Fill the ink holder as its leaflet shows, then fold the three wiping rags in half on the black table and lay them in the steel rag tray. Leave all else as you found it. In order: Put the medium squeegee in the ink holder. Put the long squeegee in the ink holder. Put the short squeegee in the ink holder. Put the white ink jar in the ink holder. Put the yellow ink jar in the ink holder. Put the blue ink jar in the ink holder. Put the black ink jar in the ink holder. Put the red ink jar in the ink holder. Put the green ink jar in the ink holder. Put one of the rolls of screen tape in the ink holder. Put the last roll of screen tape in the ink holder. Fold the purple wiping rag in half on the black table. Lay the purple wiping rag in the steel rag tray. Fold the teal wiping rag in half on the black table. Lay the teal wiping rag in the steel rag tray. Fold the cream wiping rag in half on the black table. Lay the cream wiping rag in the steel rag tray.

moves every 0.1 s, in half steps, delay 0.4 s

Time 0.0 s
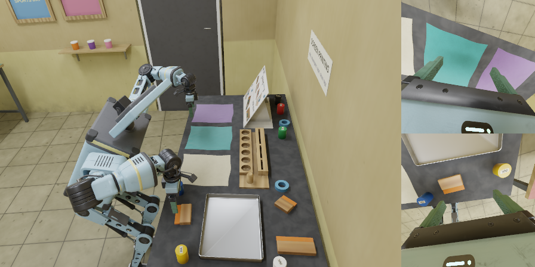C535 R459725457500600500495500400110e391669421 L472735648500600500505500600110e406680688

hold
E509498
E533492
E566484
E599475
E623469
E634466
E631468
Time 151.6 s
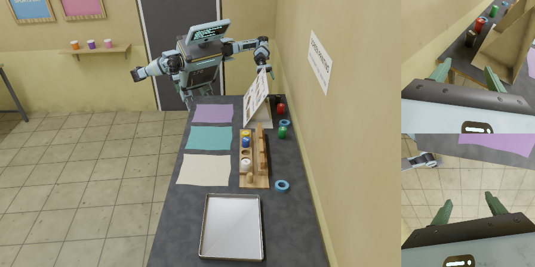C535 R444737734501600500524500403076e373709753 L617748766517550415402500480076e627716887

L507516459
L509516460
L506516461500502500500
L507516459
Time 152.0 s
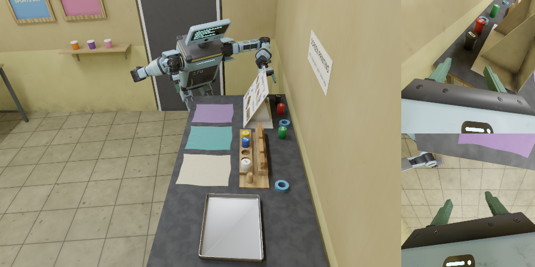C535 R444737734501600500524500403076e374709753 L619751757516550415402500481076e629715878

L509516460e502496460
L508518462
L507516464
L507516468
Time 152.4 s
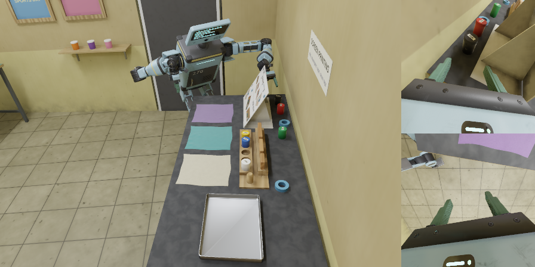C535 R444737734501600500524500403076e374709753 L620755747515550415402500482076e630716869

L507514468
L506514472
L504512476
L504510480
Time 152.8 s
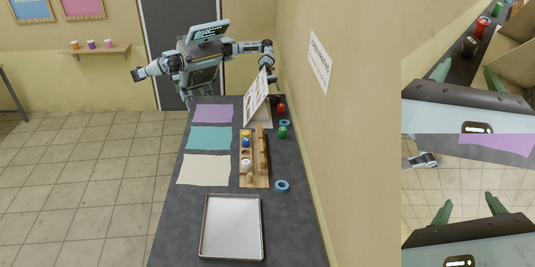C535 R444737734501600500524500403076e374709753 L622759739515550415402500482076e631716860

L505510483
L503508488
L501504494
hold
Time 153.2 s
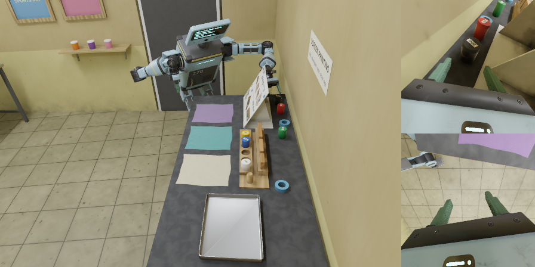C535 R444737734501600500524500403076e374709753 L623762733515550415402500482076e630717854

hold
hold
L501502498
L502502495
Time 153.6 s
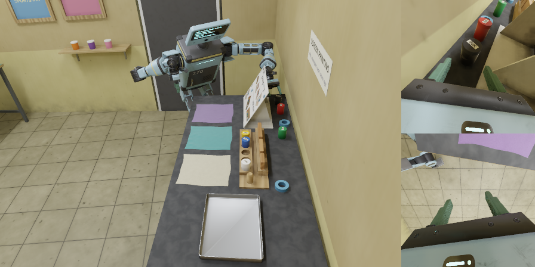C535 R444737734501600500524500403076e374709753 L624763731515550415402500482076e630718851

L503502493
L502502490e499492488
L502504490
L503502488
L502504490
L500502489498502499500
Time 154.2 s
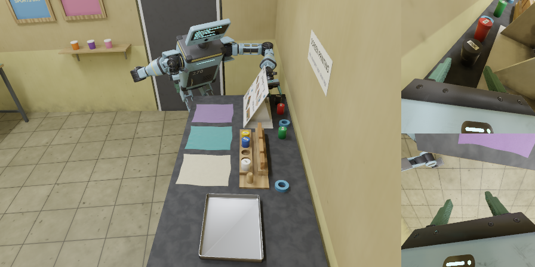C535 R444737734501600500524500403076e373709753 L624764730516550415402500482076e630718850

L501502487
L501502487
L500504489
L502504490
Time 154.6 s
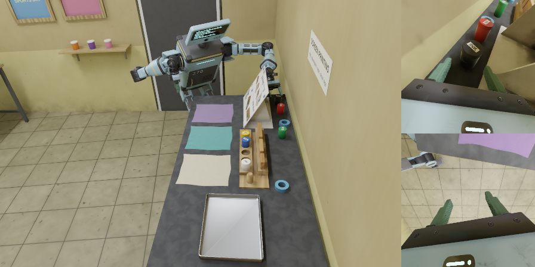C535 R444737734501600500524500403076e373709753 L625765727515550415402500482076e629717848

L502502490
L502502490
L503502488
L503502488
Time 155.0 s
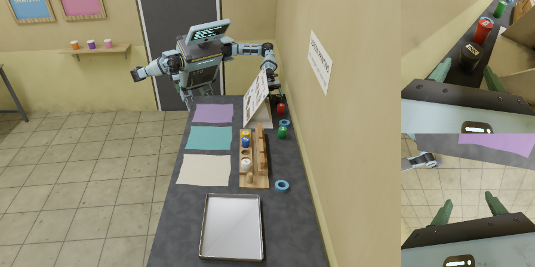C535 R444737734501600500524500403076e373709753 L625765725515550414402500483076e629718845

L500502489
L502502490
L502500490
L502500490
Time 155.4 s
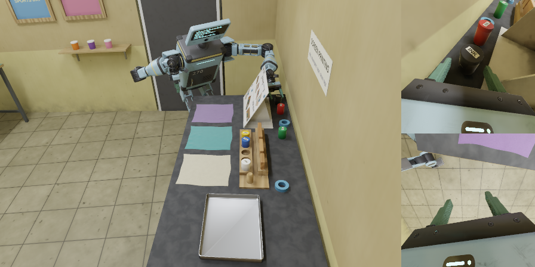C535 R444737734501600500524500403076e373709753 L626766722515550414401500483076e628718843

L502500490
L502500490
L503500488
L503500488
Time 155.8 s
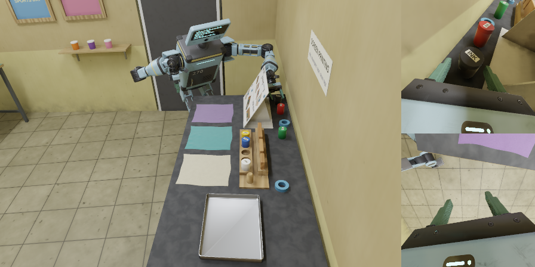C535 R444737734501600500524500403076e373709753 L626766720515550415401500483076e628718841

L500500489
L501500492
L503500493
hold
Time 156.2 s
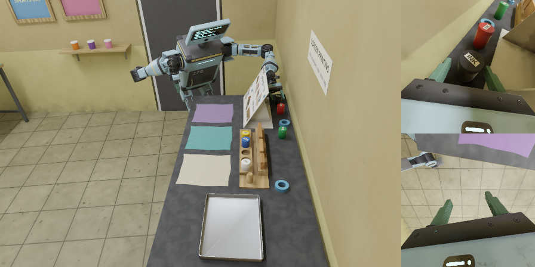C535 R444737734501600500524500403076e373709753 L627766717515550414401500483076e627718838

hold
L500500500
hold
L500500500501500498460
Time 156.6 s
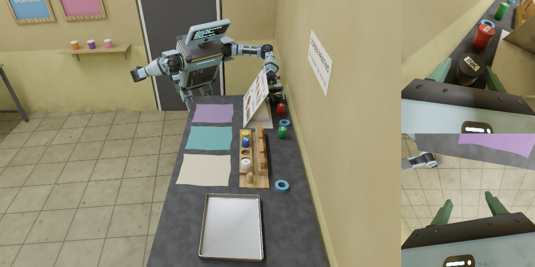C535 R444737734501600500524500403076e373709753 L627766715515550415402500483076e626718837

L500500500501500498460
L500500500500500500460
L500500500500500500460
L500502500500500500490
L500502500500500500490
L500502500500500500490
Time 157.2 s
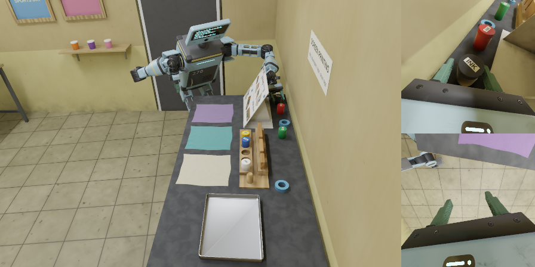C535 R444737734501600500524500403076e373709753 L627766715515550415401501483058e626718836

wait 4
L502498501
L502494501
L500486500e500482500
L498480504e502482505
L495476515500500500500
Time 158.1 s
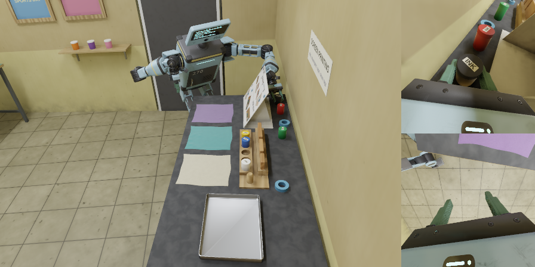C535 R444737734501600500524500403076e373709753 L627766715515550414401501483048e626718836

L495478531
L492476544
L488482558
L485486570
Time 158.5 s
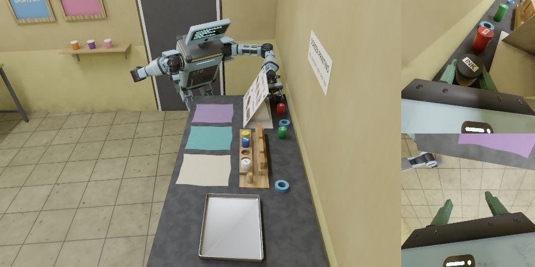C535 R444737734501600500524500403076e374709753 L627764716515550415401501483048e627716837

L482492575e510496572
L481494574500504500500
L477492567499508502500
L474494559499514502500
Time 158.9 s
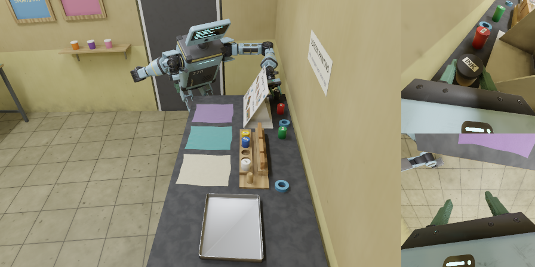C535 R444737734501600500524500403076e374709753 L625759725515550415402501483048e629715847

L471494551500520500500
L468494543502524501500
L462490536502528501500
L460490531500532500500
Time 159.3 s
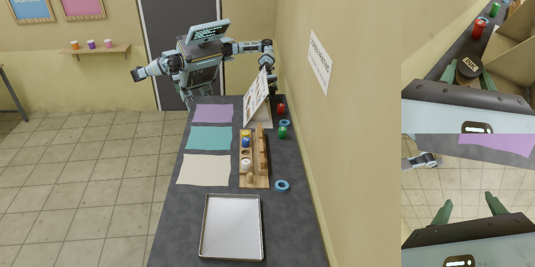C535 R444737734501600500524500403076e373709753 L621757741513550414401500485048e631715862

L459492530500532500500
L459492530499532502500
L456492531499532502500
L449494528500532500500
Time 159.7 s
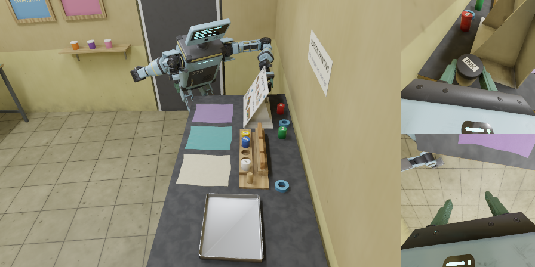C535 R444737734501600500524500403076e373709753 L614756751498550414400500503048e630714873

L441498525500532500500
L434498521500532500500
L428496519500532500500
Re502500501 L421498516500534500500e504490480
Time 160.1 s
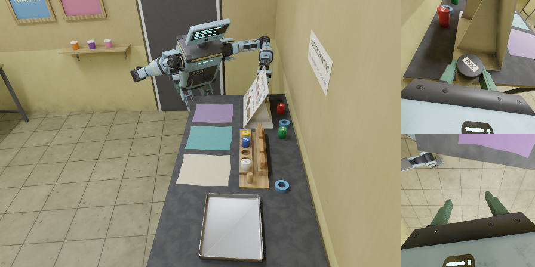C535 R444737734501600500524500403076e373709753 L604754758476550417404499527048e629714880

L417500514500532500500
L414500513500532500500
L413500514500532500500
L415498515499532502500
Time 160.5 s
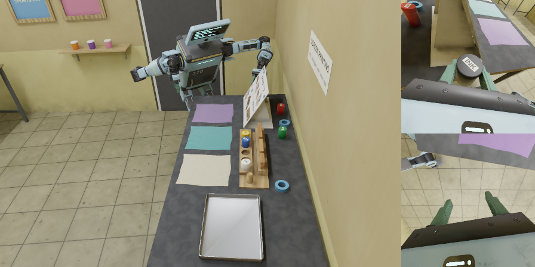C535 R444737734501600500524500403076e373709753 L590753763457550425413499549048e629715880

L414496513499530502500e506490452
L415498511500526500500
L416498507500524500500
L418502499500520500500
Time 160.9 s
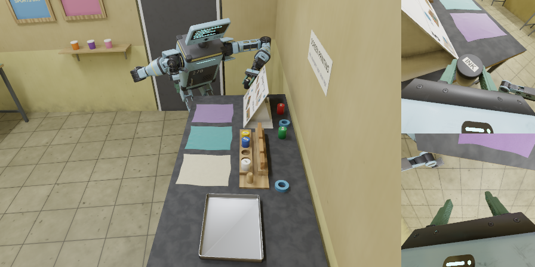C535 R444737734501600500524500403076e373709753 L571753766440550438428499569048e630713872

L419504491500514500500
L419504486500510500500e488474418
L418504484500508500500e479464412
L418504482500508500500e469460406
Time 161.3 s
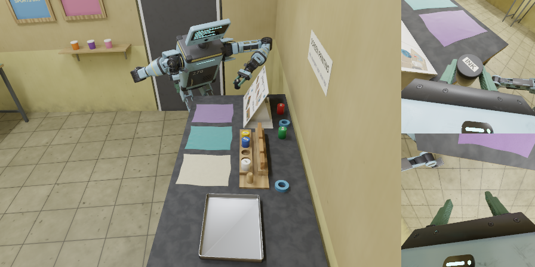C535 R444737734501600500524500403076e374709753 L554753768429550450442499581048e631711861

L420504483500508500500e460454406
L421502481498506499500
L419502480498506499500
L418504482500506500500
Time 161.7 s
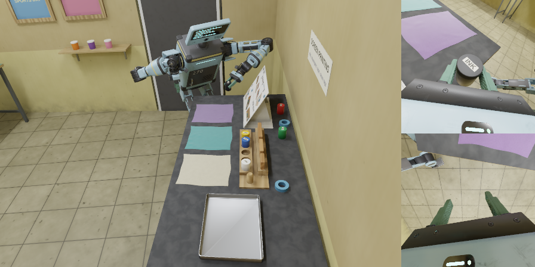C535 R444737734501600500524500403076e374709753 L534754766424550458451499587048e628706842

L421504481500506500500
L431506483500506500500
L441508485500506500500
L452510485
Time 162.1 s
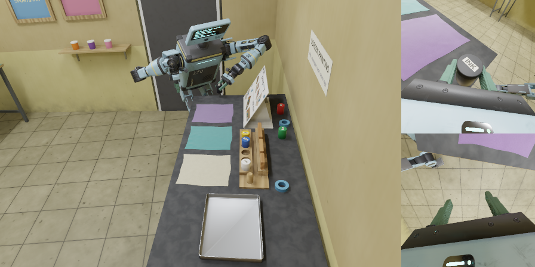C535 R444737734501600500524500403076e374709753 L516755762422550462457500590048e616693821

L463514486499502502500
L470518489
L477518492500500500500
L484516493
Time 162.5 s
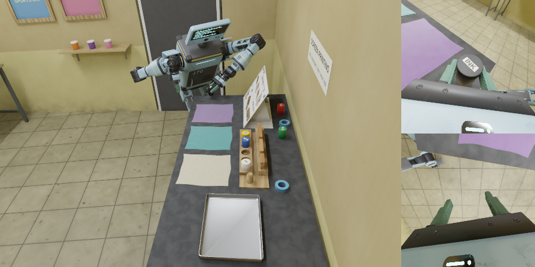C535 R443737734501600500524500403076e374709753 L500757758420550466461500592048e600686806

L487514494
L490512498
L495506498
hold
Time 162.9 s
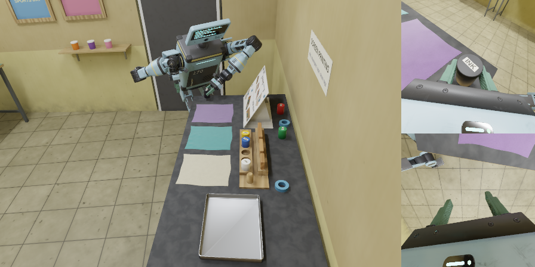C535 R444737734501600500524500403076e374709753 L493761755420549467462499592048e592686799

hold
hold
L500500500
L500504500
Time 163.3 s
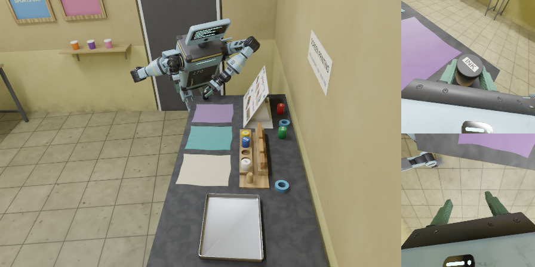C535 R444737734501600500524500403076e374709753 L490763754420549467462499592048e589686796

L500508500
L501508498
L500506500
L502504501
L501504503
L499506502
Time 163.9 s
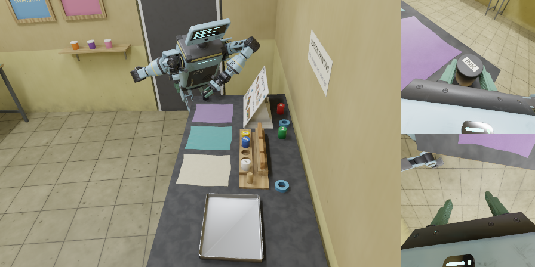C535 R444737734501600500524500403076e374709753 L490764754420549467462500592048e589687796

hold
L500504500
L500504500
L500500500
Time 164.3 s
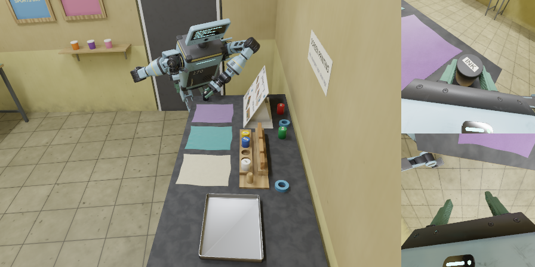C535 R444737734501600500524500403076e374709753 L490765754420549467462500592048e589688796

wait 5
L500500500500500500526
hold
hold
hold
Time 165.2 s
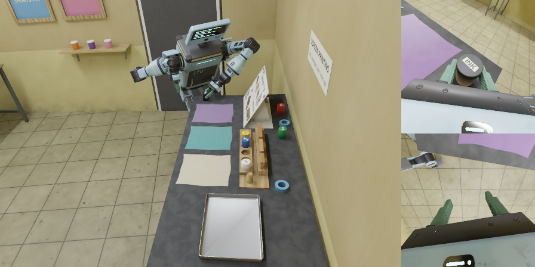C535 R444737734501600500524500403076e374709753 L490766754420549467462500592048e588688795

hold
hold
L504498502
L509498504
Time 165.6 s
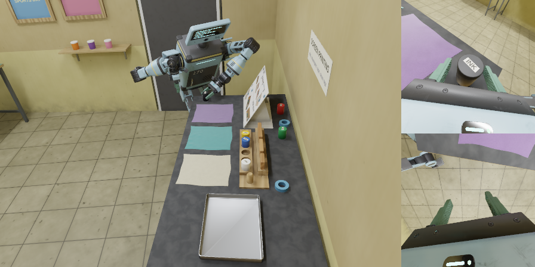C535 R444737734501600500524500403076e374709753 L490766754420549467462500592074e588688795

L519494506
L528492510
L535490515
L540488518
L548488519
L554488521
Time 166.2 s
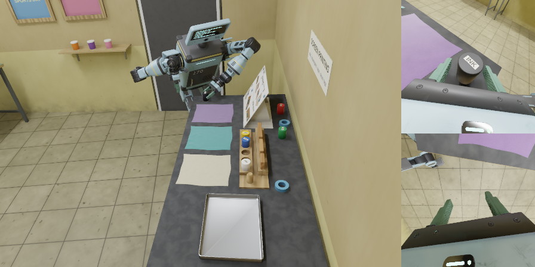C535 R443737734501600500524500403076e374709753 L492765755420549467462500592074e591688797

L560488522500498500500
L563486521500496500500
L567486521500496500500
L574486521500496500500
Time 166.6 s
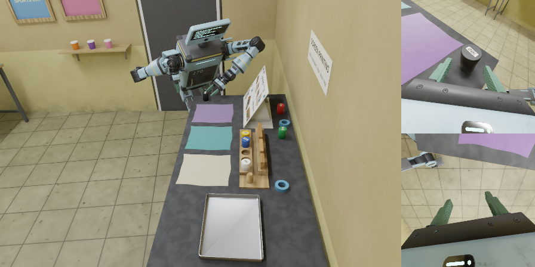C535 R443737734501600500524500403076e374709753 L501763759420549467462500592074e602691805

L576486520500494500500
L575486522500494500500
R504500502 L575486522500494500500
R509502504 L577488523500494500500
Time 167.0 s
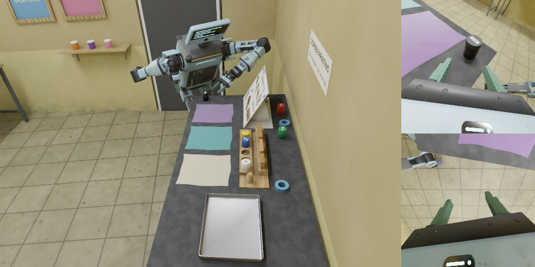C535 R443737734501600500524500403076e374709753 L516760764421549465459500591074e618700821

R518504508 L578488521500494500500
R525506513500498500500 L578488521500492500500
R537506516 L577490514502490501500
R546508520 L577492508502486501500
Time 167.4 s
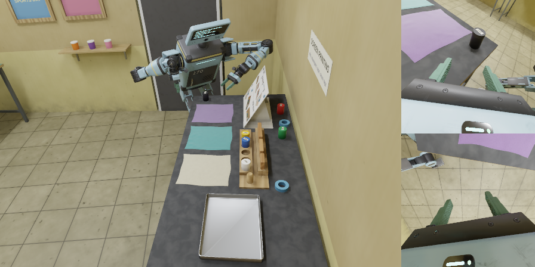C535 R444737734501600500524500403076e374709753 L531757768422550461455500590074e628710843

R550510520500498500500 L580496498500480500500
R550510520 L580496491500476500500
R549510522500498500500 L578496486500472500500
R549508522500498500500e547490472 L580498482501470498500
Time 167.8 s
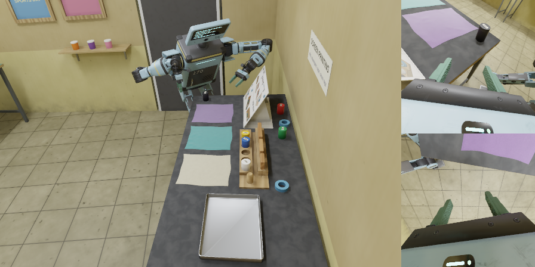C535 R450738737501600500525500403076e378709749 L550754773425550456449500586074e631714863

R551508522500498500500 L579500480501470498500
R553508523 L579502480500468500500
R553510523500498500500 L578502482500468500500
R551508524 L580500481500468500500
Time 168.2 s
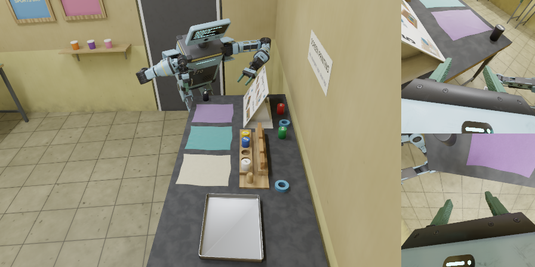C535 R461740741500600500526500403076e387709742 L568753771434550443435500576074e630715875

R549508523500498500500 L579502480500470500500
R549508522 L578504477498470499500
R548510519501498498500 L576506470498470499500
R544514519e546496490 L572506464497472501500
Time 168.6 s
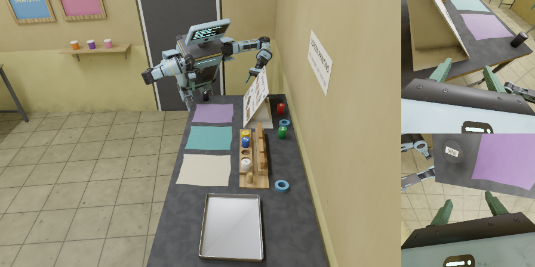C535 R472742746500600500527500404076e398707736 L586753767449550430419500558074e629715881

R538516517500498500500 L567508457497474501500e508492473
R531518514 L565512452496474500500e509490465
R526522511 L558512447494476499500e508490458
R519524511 L553512444496478500500
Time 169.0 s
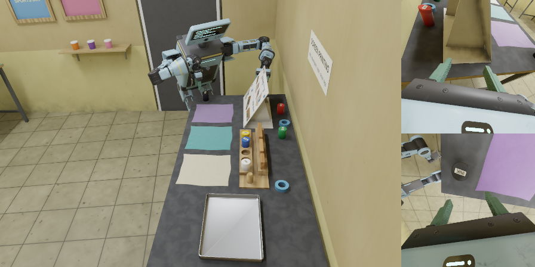C535 R483744751500600500529500404076e411707732 L603754762467550420408500538074e628716882

R514520508 L548510451496482500500
R508518506 L538512462496484500500
R507512505 L526508474497488501500
R503506503 L518502484
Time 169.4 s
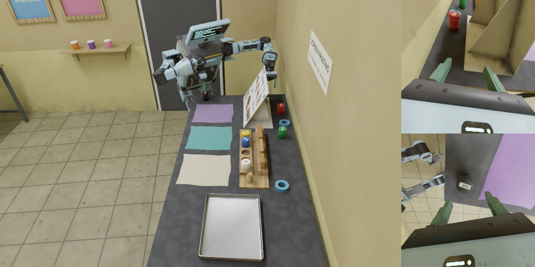C535 R491748754500600500529500404076e419708731 L617756751482547413402500520074e630714874

R502502501 L509500493500498500500
R500502500 L503500499
hold
hold
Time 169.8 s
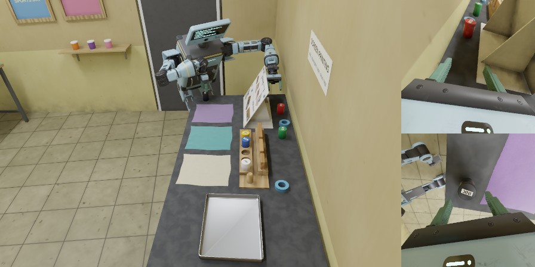C535 R493752756500600500530500404076e421710730 L625758742492544411400500508074e631714866

L500500496
R500502500 L500500491
R500506500 L498502484
R500508500 L497502477
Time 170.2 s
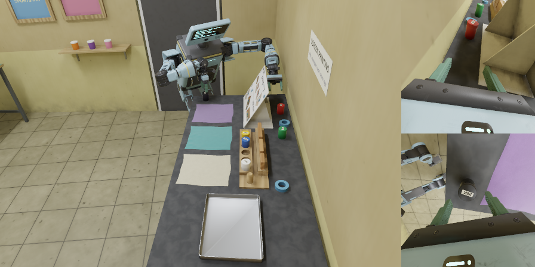C535 R493752756500600500530500404076e421710730 L626758741493544410400500507074e631714865

R500510500 L498504469500498500500
R499512502 L500504465
R502514501 L500504461
R502514501 L499504458500500500503
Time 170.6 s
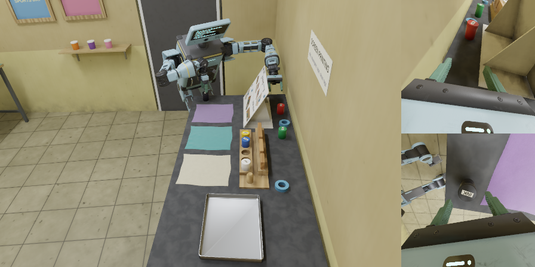C535 R493753756500600500530500404076e421710730 L626758739493544410400500507074e631714863

R500512500 L499506458e494492454
R499512502 L499504458
R499514502 L497502457498500499495
R500514500 L496506459
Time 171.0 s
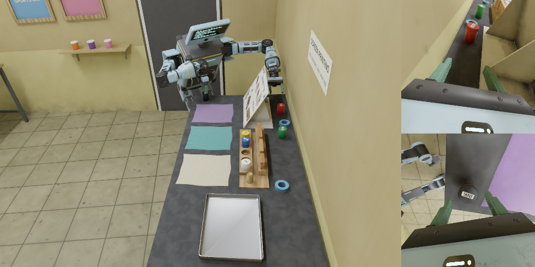C535 R493755756500600500530500404076e421712730 L626759733494544410400500507074e630714855

R502512501 L496502459
R501512503 L496502459
R499514502 L499504458
R500514500 L501506459
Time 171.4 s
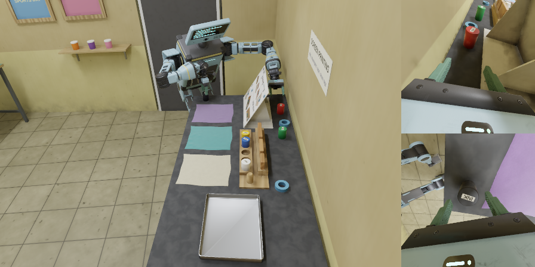C535 R493759756500600500530500404076e421713730 L625760722494544410400500507072e629713845

R500514500 L500504461500498500503
R500514500 L500502461
R499514502 L500500461500500500496
R501512503 L501504463500500500495
